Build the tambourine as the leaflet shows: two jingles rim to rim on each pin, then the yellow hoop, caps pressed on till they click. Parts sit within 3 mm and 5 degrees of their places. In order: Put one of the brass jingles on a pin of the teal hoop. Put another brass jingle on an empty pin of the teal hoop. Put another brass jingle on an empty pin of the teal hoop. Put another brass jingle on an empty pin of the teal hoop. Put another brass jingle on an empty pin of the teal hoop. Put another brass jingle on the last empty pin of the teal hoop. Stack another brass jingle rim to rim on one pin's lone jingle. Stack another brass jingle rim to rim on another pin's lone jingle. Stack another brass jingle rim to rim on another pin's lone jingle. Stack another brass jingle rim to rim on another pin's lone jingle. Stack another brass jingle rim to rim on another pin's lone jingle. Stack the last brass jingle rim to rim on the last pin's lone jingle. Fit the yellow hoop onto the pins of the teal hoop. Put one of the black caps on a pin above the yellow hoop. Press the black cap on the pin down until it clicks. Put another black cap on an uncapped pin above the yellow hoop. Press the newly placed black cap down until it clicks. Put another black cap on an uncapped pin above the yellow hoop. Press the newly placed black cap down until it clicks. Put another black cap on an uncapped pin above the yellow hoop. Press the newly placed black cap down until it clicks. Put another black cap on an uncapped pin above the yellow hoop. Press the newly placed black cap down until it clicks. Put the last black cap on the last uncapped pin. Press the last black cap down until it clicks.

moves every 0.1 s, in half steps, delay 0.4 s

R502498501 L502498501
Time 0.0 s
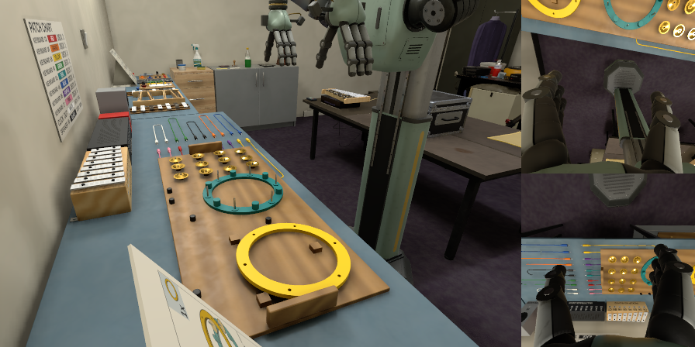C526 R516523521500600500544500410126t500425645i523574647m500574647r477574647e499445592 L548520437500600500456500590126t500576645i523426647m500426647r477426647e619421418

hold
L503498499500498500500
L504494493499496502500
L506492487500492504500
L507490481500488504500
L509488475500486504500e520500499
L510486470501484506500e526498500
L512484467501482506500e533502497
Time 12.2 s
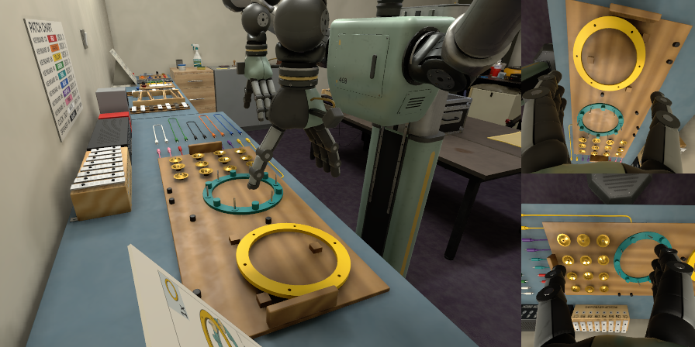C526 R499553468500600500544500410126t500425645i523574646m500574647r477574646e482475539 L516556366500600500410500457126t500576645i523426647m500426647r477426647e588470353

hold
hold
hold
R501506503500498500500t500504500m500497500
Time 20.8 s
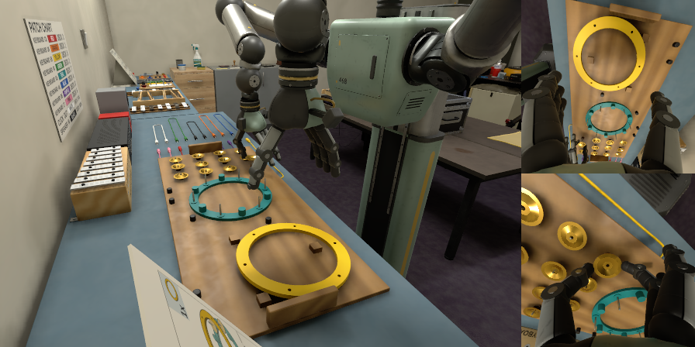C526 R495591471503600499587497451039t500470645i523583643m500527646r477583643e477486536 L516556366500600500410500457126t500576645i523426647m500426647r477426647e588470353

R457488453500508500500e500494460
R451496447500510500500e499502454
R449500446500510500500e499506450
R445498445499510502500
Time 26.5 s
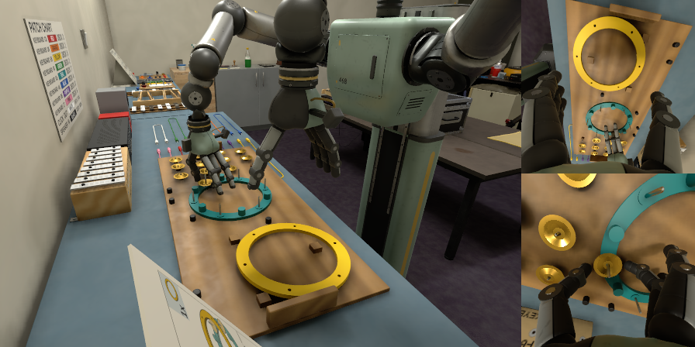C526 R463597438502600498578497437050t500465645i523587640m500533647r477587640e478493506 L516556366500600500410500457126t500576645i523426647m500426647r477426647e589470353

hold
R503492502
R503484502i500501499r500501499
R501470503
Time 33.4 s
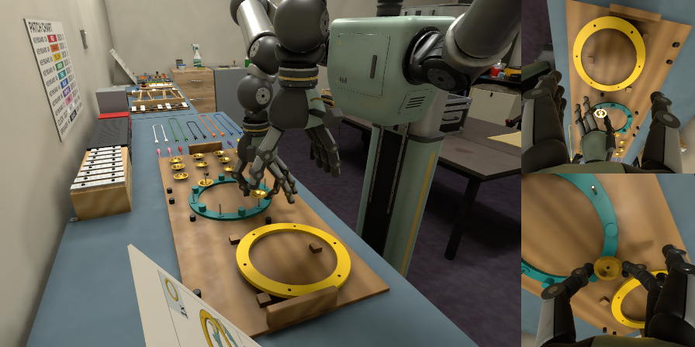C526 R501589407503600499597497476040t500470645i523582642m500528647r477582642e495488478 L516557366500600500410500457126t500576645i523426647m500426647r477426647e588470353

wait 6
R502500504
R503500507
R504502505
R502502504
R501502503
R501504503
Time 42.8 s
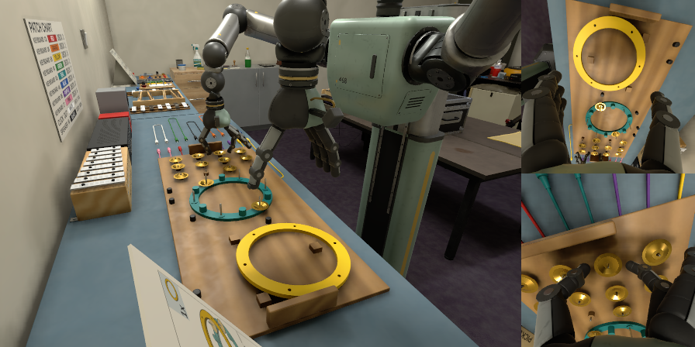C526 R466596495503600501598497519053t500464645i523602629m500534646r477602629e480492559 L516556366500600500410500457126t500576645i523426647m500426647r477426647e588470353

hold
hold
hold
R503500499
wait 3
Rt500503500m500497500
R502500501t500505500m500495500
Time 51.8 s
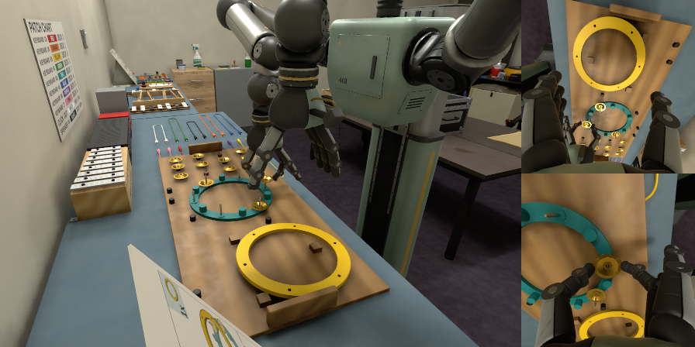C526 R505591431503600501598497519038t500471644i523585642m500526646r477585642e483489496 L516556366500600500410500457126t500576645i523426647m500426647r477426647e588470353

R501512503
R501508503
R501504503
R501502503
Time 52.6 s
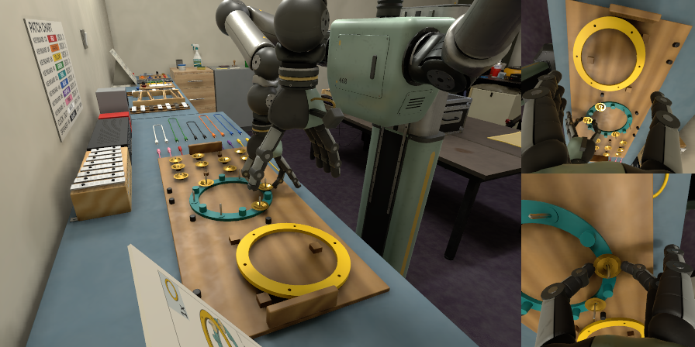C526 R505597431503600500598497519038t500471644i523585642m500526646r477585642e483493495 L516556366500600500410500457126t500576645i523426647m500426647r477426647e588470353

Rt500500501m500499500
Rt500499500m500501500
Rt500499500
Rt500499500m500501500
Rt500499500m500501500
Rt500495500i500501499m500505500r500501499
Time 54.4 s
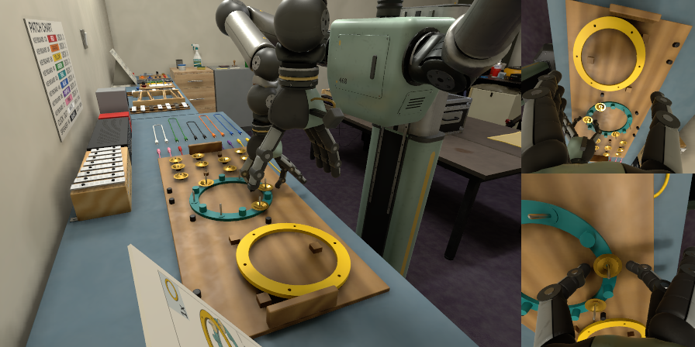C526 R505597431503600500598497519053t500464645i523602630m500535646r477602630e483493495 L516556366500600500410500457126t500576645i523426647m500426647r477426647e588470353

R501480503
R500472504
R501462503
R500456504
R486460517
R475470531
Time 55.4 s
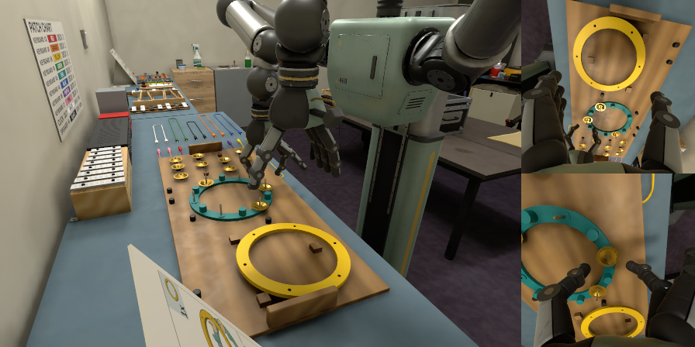C526 R504586432503600500598497519053t500464645i523602629m500535646r477602629e483487499 L517556366500600500410500457126t500576645i523426647m500426647r477426647e588470353

R443500559
R443498563
R442496565
R441498566e498496558
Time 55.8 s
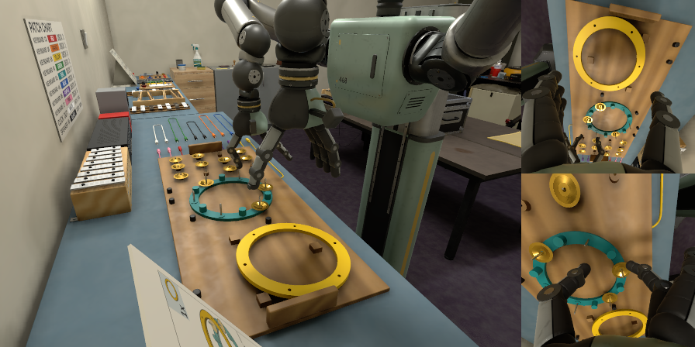C526 R494584442503600500598497519053t500464645i523602629m500535646r477602629e480484510 L516556366500600500410500457126t500576645i523426647m500426647r477426647e588470353

R438500567
R439500565
R438500563
R438498560
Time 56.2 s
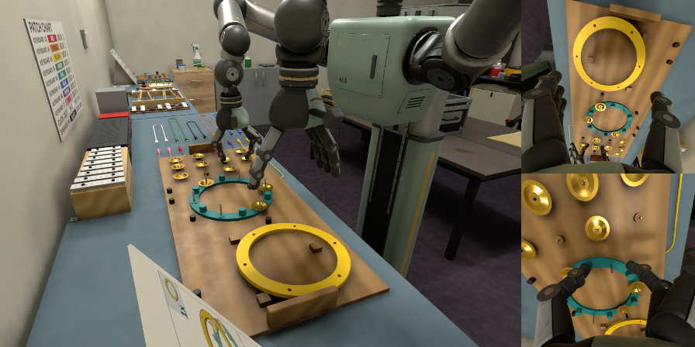C526 R482584455503600500598497519053t500464645i523602629m500535646r477602629e477485524 L516556366500600500410500457126t500576645i523426647m500426647r477426647e588470353

R444498557
R449498557e504498534
R451498554
R450498551
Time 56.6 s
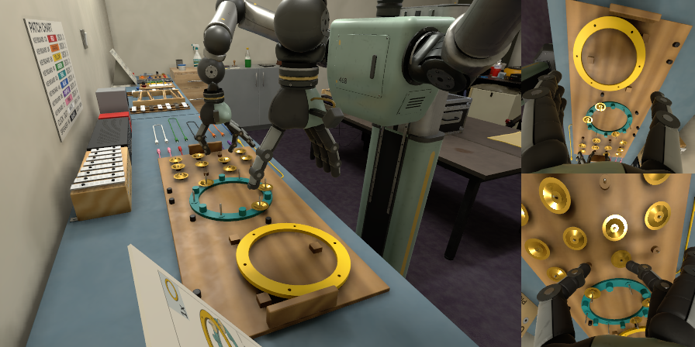C526 R468585469503600500598497519053t500464645i523602629m500535646r477602629e478485537 L516556366500600500410500457126t500576645i523426647m500426647r477426647e589470353

R459508542
R466518535
R480532520
R493538507
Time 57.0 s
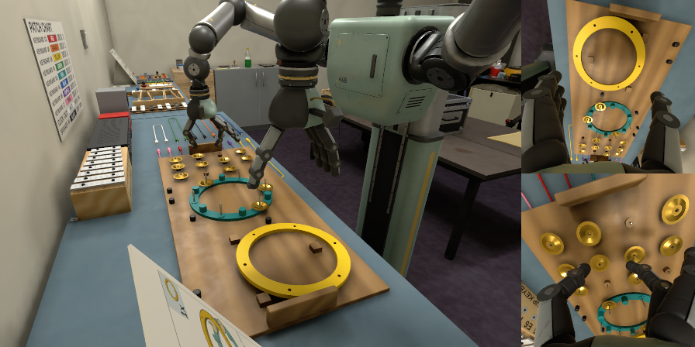C526 R456584481503600500598497519053t500464645i523602629m500535646r477602629e479485546 L516556366500600500410500457126t500576645i523426647m500426647r477426647e588470353

R502538501
R502532501
R502522501e493524496
R502510501e494522498
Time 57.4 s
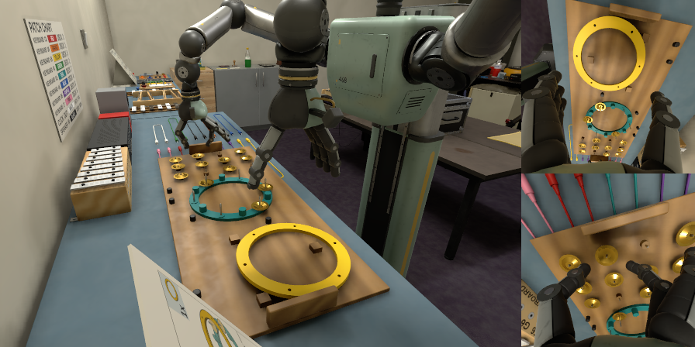C526 R448589488504600500598496519053t500464645i523602629m500535646r477602629e478488549 L516556366500600500410500457126t500576645i523426647m500426647r477426647e588470353

R502504501e497514498
R502500501
hold
hold
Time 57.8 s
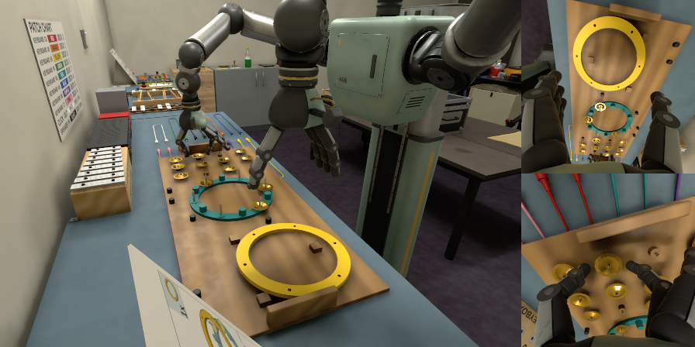C526 R448596489503600501598497519053t500464645i523602629m500535646r477602629e477493549 L516556366500600500410500457126t500576645i523426647m500426647r477426647e588470353

hold
hold
hold
hold
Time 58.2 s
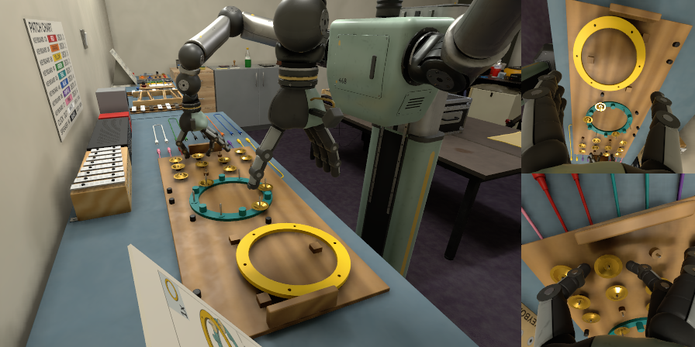C526 R448596489503600500598497519053t500464645i523602629m500535646r477602629e477494549 L516556366500600500410500457126t500576645i523426647m500426647r477426647e589470353

hold
R503498499
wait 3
R502500501t500503500m500497500
R503502499t500505500m500495500
hold
Rt500505500m500495500
Rt500505500m500495500
Rt500505500m500495500
Rt500505500m500495500
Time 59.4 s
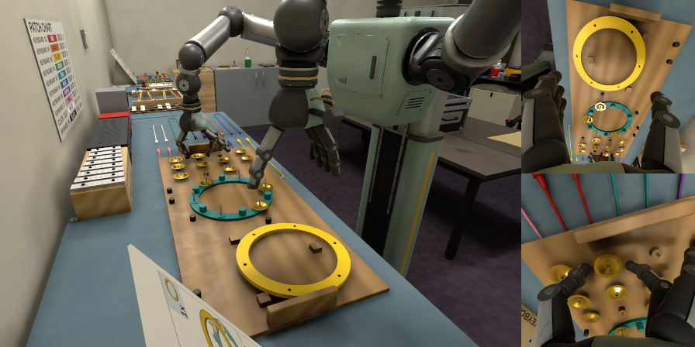C526 R448597488503600500598497519050t500465645i523602629m500533646r477602629e476494549 L516556366500600500410500457126t500576645i523426647m500426647r477426647e589470353

Rt500502499i500500501m500496499r500500501
Rt500505499i500497503m500491498r500497503
Rt500507498i500494505m500488497r500494505
Ri500494505r500494505
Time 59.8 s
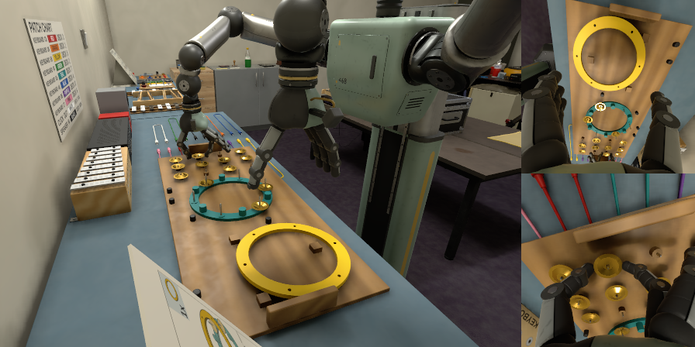C526 R448597488503600500598497519041t500470645i523602629m500528647r477602629e476495549 L516556366500600500410500457126t500576645i523426647m500426647r477426647e589470353

Rt500509498i500494505m500488497r500494505
Ri500494505r500494505
Ri500493505r500493505
Ri500493505r500493505
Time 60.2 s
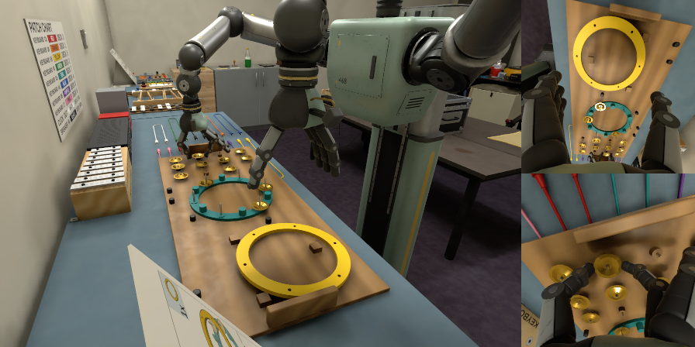C526 R448597488503600500598497519038t500471645i523600631m500527646r477600631e476495549 L516556366500600500410500457126t500576645i523426647m500426647r477426647e589470353

R502494501i500493504r500493504
R503488502i500493504r500493504
R503478502
R502470501i500494503r500494503
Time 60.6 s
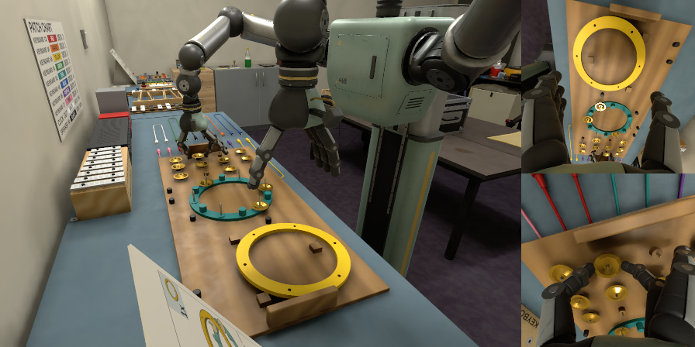C526 R448597488503600500598497519038t500471645i523593637m500527646r477593637e476495549 L516556366500600500410500457126t500576645i523426647m500426647r477426647e589470353

R502458501
R504452500i500495502r500495502
R506454487i500496502r500496502
R506458468
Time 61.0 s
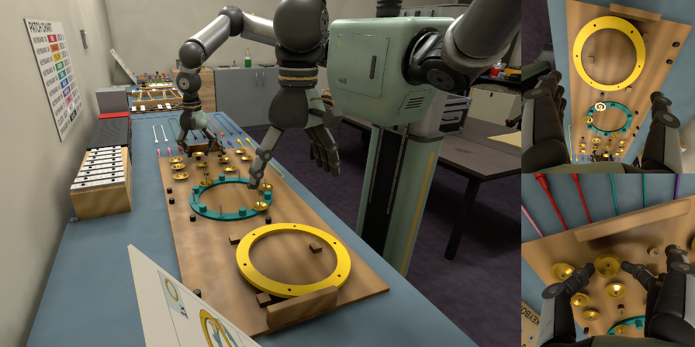C526 R448595488503600500598497519038t500471645i523585642m500527646r477585642e477494549 L516556366500600500410500457126t500576645i523426647m500426647r477426647e589470353

R509472446
R511486431
R514496423500498500500
R513496420e495494423
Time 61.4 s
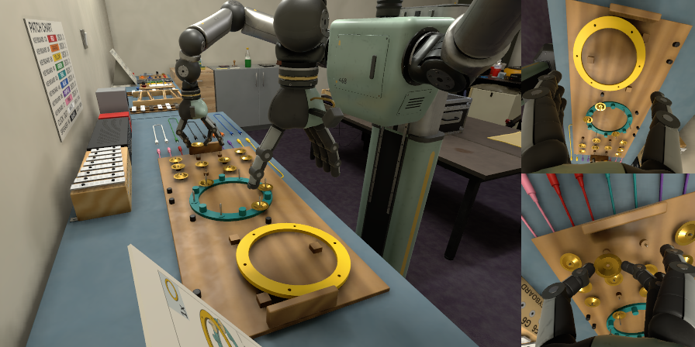C526 R449585487503600500598497519038t500471645i523580644m500527646r477580644e478489550 L516556366500600500410500457126t500576645i523426647m500426647r477426647e589470353

R515496422500498500500
R518494421500498500500
R517494418
R516492415499498502500
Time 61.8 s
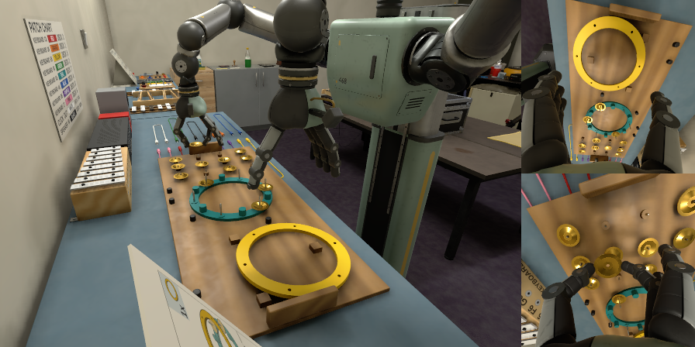C526 R450582473503600501598497520038t500471645i523578645m500527646r477578645e477488538 L516556366500600500410500456126t500576645i523426647m500426647r477426647e588470353

R516492415499496502500
R516494415
R514496419500498500500
R510496421
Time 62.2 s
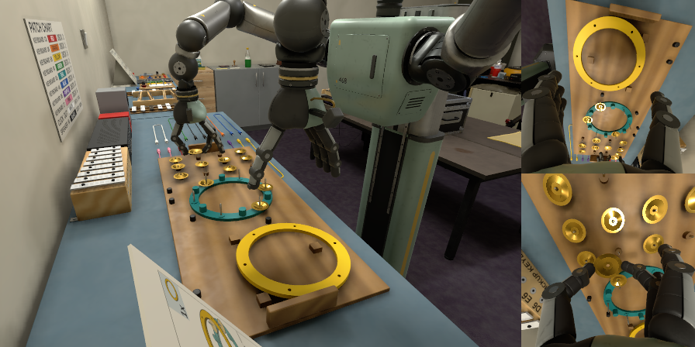C526 R453581456503600501598496521038t500471645i523578645m500527646r477578645e477487521 L516556366500600500410500457126t500576645i523426647m500426647r477426647e588470353

R510494426497498501500
R512496429
R512496437
R511498443
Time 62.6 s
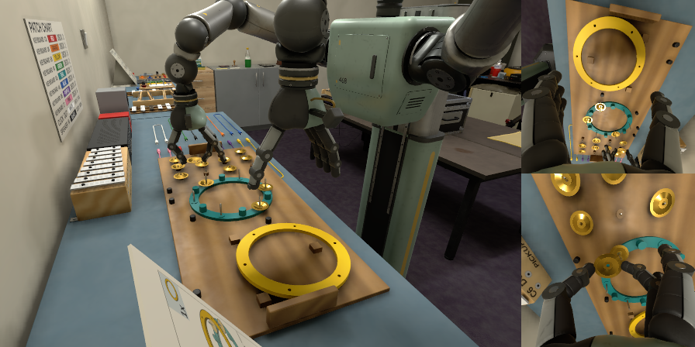C526 R456580437503600501597497523038t500472645i523578645m500527646r477578645e480488503 L516556366500600500410500457126t500576645i523426647m500426647r477426647e589470353

R508508455
R505522470
R503530488500500500500
R501528498
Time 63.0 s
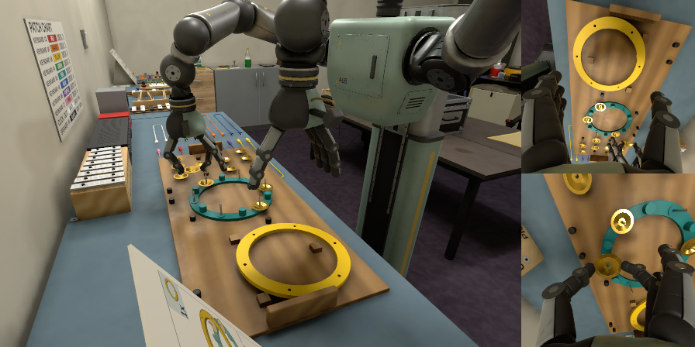C526 R458579421503600501597497524037t500472645i523578645m500527646r477578645e487491487 L516556366500600500410500457126t500576645i523426647m500426647r477426647e589470353

R501522506
R501512506
R502504504
hold
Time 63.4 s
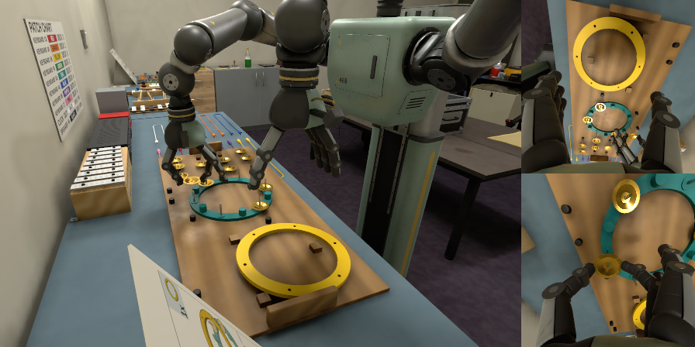C526 R459583413503600501597497524037t500472645i523578645m500527646r477578645e492496478 L517557366500600500410500457126t500576645i523426647m500426647r477426647e588470353

hold
hold
hold
hold
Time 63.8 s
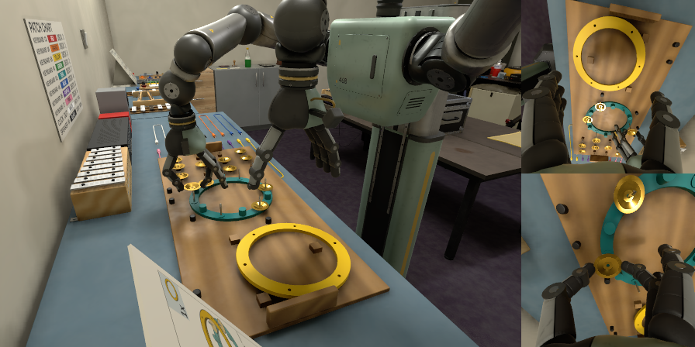C526 R459587413503600501597497524037t500472645i523578645m500527646r477578645e491498478 L516556366500600500410500457126t500576645i523426647m500426647r477426647e589470353

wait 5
R501498506
hold
R501498506
hold
hold
R502502504
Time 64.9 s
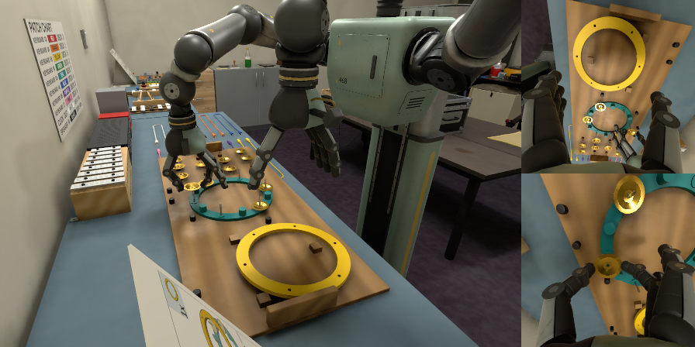C526 R459587413503600501597497524037t500472645i523578645m500527646r477578645e491498478 L516556366500600500410500457126t500576645i523426647m500426647r477426647e589470353

R503504502
R503504502
R503504502
hold
R502502504
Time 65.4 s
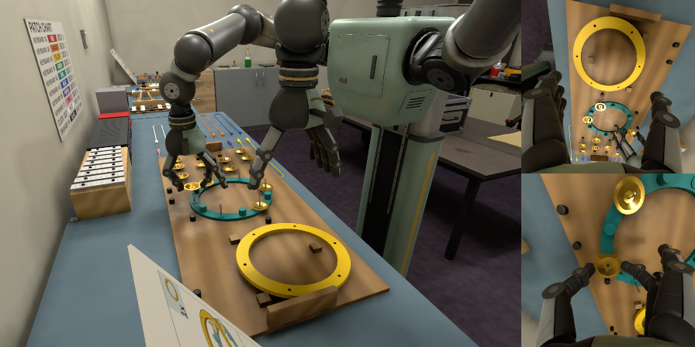C526 R459587413503600501597497524037t500472645i523578645m500527646r477578645e491498478 L516556366500600500410500457126t500576645i523426647m500426647r477426647e589470353

R502502504
hold
hold
hold
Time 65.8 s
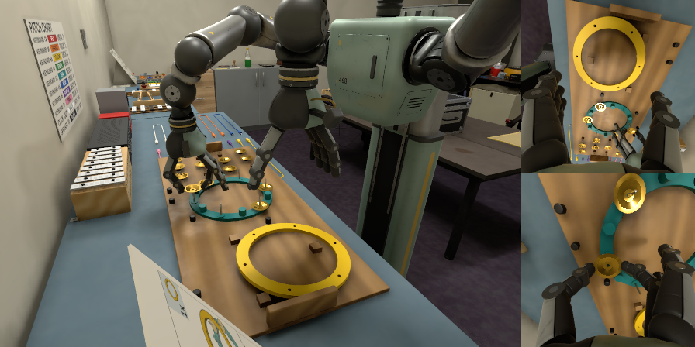C526 R459588413503600501597497524037t500472645i523578645m500527646r477578645e491498478 L516556366500600500410500457126t500576645i523426647m500426647r477426647e589470353

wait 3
R502500504
R502502504
R502504504
R501504503
R501508503
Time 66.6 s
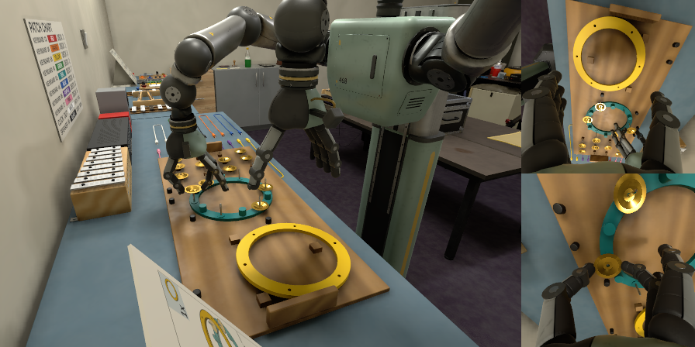C526 R460589413503600501597497524037t500472645i523578645m500527646r477578645e491499478 L516556366500600500410500457126t500576645i523426647m500426647r477426647e589470353

R503510502
R502514504
R501516503
R501516503
